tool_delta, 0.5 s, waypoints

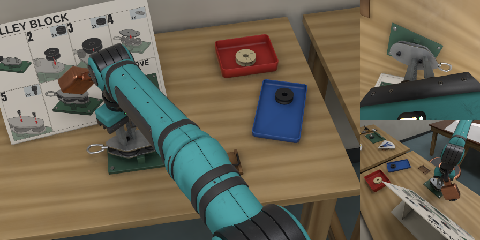R -186 964 830, 1 100 0, -73 1 -69, 16. Base. Camera 1877, -5 74 67, 100 6 0

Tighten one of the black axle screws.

R500500499499499354500 B500500500
